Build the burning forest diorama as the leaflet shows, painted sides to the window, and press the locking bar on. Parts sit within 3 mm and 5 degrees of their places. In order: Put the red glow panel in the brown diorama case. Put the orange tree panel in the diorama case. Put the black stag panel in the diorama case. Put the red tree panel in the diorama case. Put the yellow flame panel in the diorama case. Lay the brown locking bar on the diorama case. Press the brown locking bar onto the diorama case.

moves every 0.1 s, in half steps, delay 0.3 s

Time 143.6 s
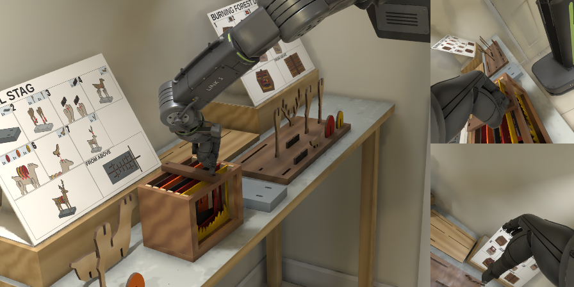C521 R527556707500600500417500556081t513490603i518589604m503589605r489590602l476588586e604510745 L490644581501600500457500410000t518463567i515460605m505464563r492466555l481467550e531553540

L504510501
L504512501i499498501
L503514499i499497501
L503516499
L503518499
L503520499
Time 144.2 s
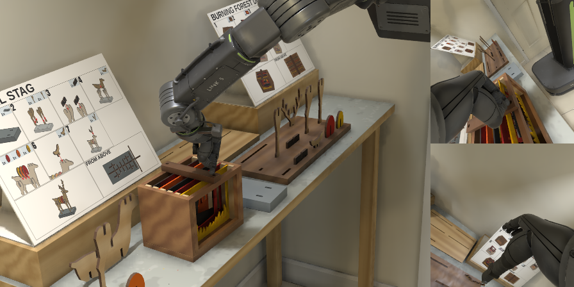C521 R528556708500600500417500556081t513490603i518589604m503589605r489590602l476588586e604510745 L491644581500600500457500410000t518463567i515463604m505464563r492466556l481467550e530554541

L501522498i499494502
L501524498
Li498490503
hold
Li498488504
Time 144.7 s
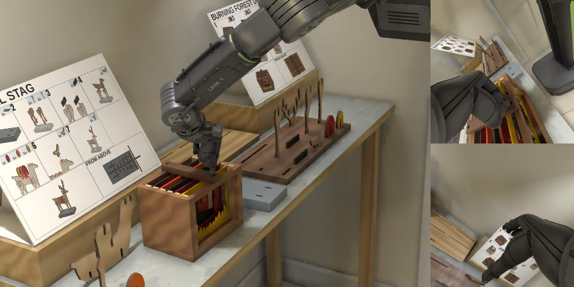C521 R528557708500600500417500556081t513490603i518589604m503589605r489590602l476588586e604510745 L491644582500600500457500409000t518463567i515465603m505464563r492466556l481467550e530554541

Li498487504
hold
Li497486504
L500520496i497485504
L501514496i497484505
L501508498
L501502498i497484504
L501494498i497486504
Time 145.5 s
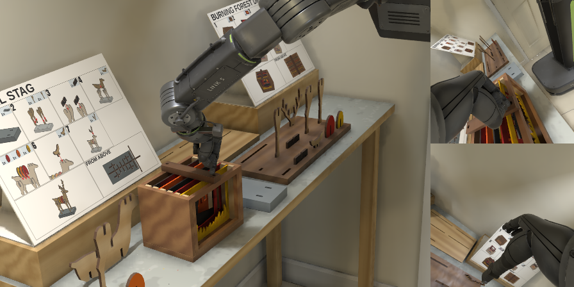C521 R528557708500600500417500556081t513490603i518589604m503589605r489590602l476588586e604511745 L491644582500600500458500409000t518464568i515465603m505464563r492466556l481467550e530554541

L502488501
L495484507502502501500i497487503
L486482514500506500500i498493502
L473482522500512500500i500503499
L459488532500518500500i501507499
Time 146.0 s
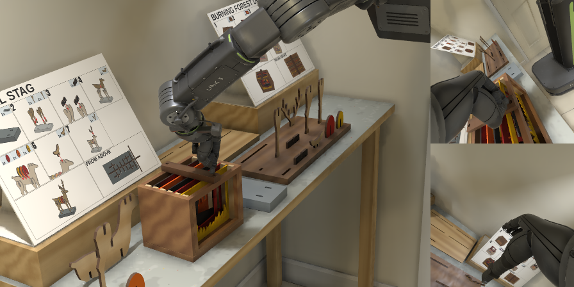C521 R527557707500600500417500556081t513490603i518589604m503589605r489590602l476588586e604511745 L490643581501600500457500410000t518463567i514456606m505464563r492466556l481467550e531553540

L453494534500522500500
L453498534500520500500
L465500526499516502500i501504499
hold
L493498508
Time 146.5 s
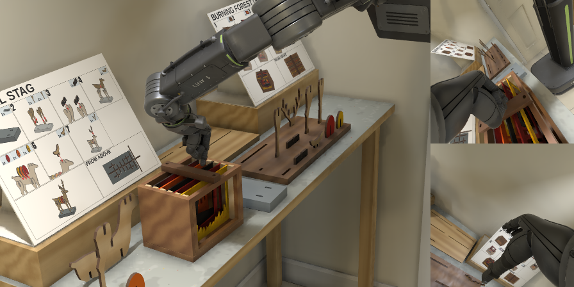C521 R528556707500600500417500556081t513490603i518589604m503589605r489590602l476588586e604510745 L484641586501600500450501414000t518463567i514456606m505464563r492466555l481467550e527558543

hold
L502498501
L503498499500500500500
hold
hold
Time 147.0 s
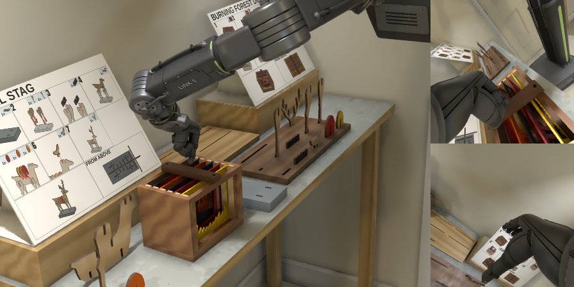C521 R528556707500600500417500556081t513490603i518589604m503589605r489590602l476588586e604510745 L479641589500600500444500417000t518463567i515460605m505464563r492466555l481467550e524563547

L504498501
Lt499500507i499493502m500500503
Lt498507525i500478504m499495519
Lt496528536i501463502m499476537
Lt496543528i505462498m501456536l501500500
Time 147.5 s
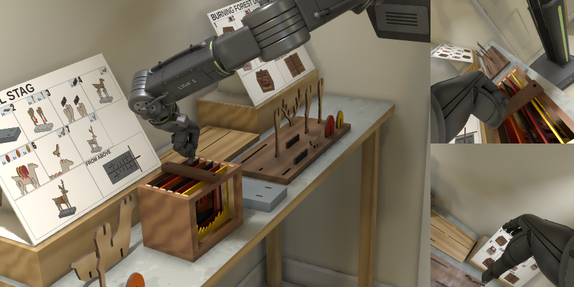C521 R527557707500600500417500556081t513490603i518589604m503589605r489590602l476588586e604510745 L479641589501600500444501417000t518463567i515460605m505464563r492466555l481467550e524563547

Lt497539512i504473496m502458522
Lt499524500i502485496m500473506
Lt500510498i502492497m500484500
hold
hold
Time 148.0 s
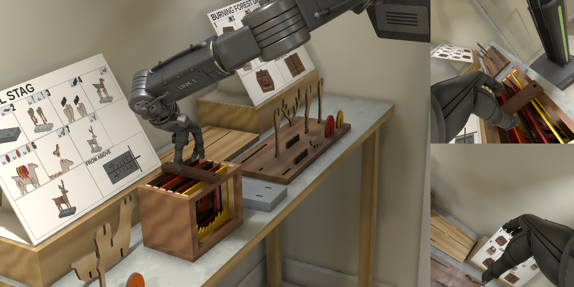C521 R527557707500600500417500556081t513490603i518589604m503589605r489590602l476588586e604510745 L479641589501600500444500417065t513500605i518419607m505426605r492466556l482467550e524563547

Lm500498500
hold
hold
hold
hold
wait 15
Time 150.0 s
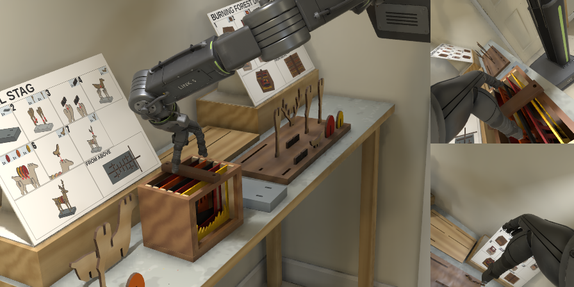C521 R527557707500600500417500556081t513490603i518589604m503589605r489590602l476588586e604510745 L479641589501600500444500417080t513510603i520414605m505410605r492466555l482467550e524563547

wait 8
L504502501t500491501i500503500m500505500
L504504500t500488501i500507500m500511500
L504510500t499485501i500510500m500512500
L504514500t499487500m500512500
L504516501t500487500i501508499m500512500
L502518501t500493500i501510500m500512500
L502516501t500494500i500511500m500511500
L502514501t500496500i500505500m500505500
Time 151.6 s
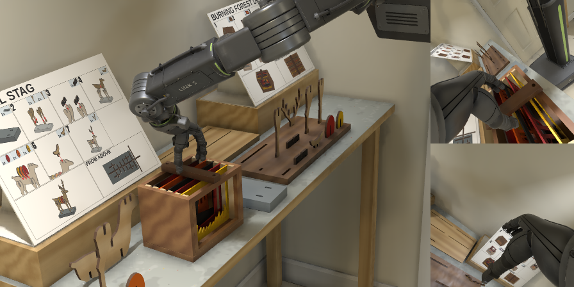C521 R527557707500600500417500556081t513490603i518589604m503589605r489590602l476588586e604510745 L479642589501600500444501417058t512495605i519424606m505423605r492466555l482467550e524564547

L504512501t501500500i500502500m500501500
L504508501t501492499i500504499m500503499r500500499l500500499
Lt500499500i500503500m500502500r500500501l501500500
Lt500495500i500504500m500503500r500500499
Lt499502500i500500501m500500501r500500501
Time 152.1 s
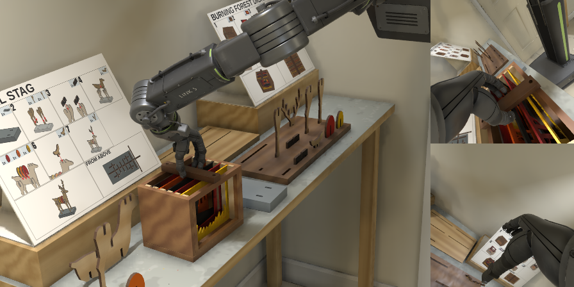C521 R527557707500600500417500556081t513490603i518589604m503589605r489590602l476588586e604510745 L479646589501600500444501417037t513485604i520435606m505436605r492466555l482467550e523566549

hold
Li500499500m500499500
hold
Lt500496501i500507500m500505500
Lt500496500i500506500
Lt500495500i500507500m500505500
Lt500495500i500507500m500505500
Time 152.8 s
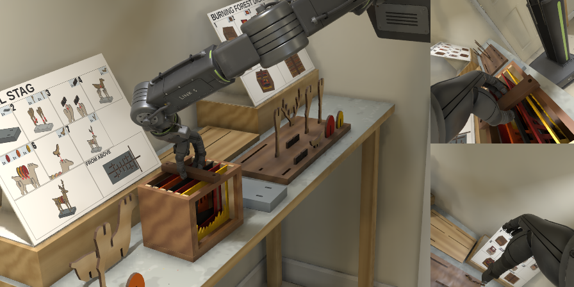C521 R527557707500600500417500556081t513490603i518589604m503589605r489590602l476588586e604510745 L479647589501600500444500417033t512484604i520438606m505438605r492466556l483467550e523567549

Li500502500m500505500
L503500499t500501500m500503500
L503500499t500496499i499505498m500502499r500500499l500500499
Lt500495499r500500497l500500498
hold
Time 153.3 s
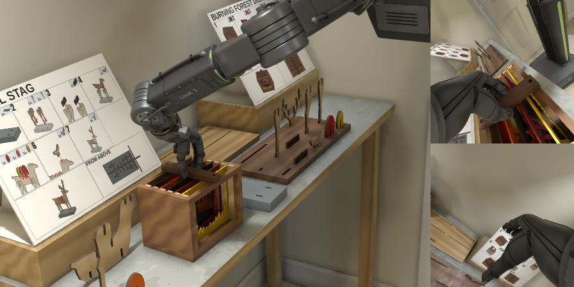C521 R527557708500600500417500556081t513490603i518589604m503589605r489590602l476588586e604510745 L479647589501600500444501417021t513479605i521445606m505444606r492466556l483467550e523567549

Ll500500498
Lr500500498l500500498
hold
Lr500499498l500499499
L503498499
L503496499
hold
L503494499
hold
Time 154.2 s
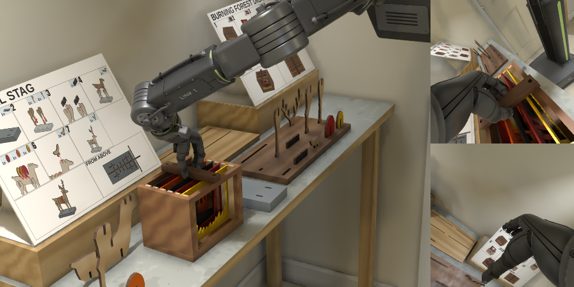C521 R527557708500600500417500556081t513490603i518589604m503589605r489590602l476588586e604510745 L479647589501600500444500417021t512478605i520445606m505444606r492466551l482467547e523567549

L504492501
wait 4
Lt500498499i500503499m500501499
Lt500499500i500499500m500499500
Lt500501500
Lt500502500i500498500m500498500
L503498499t500502500i500498500m500497500
Lt500503500i500497500m500497500
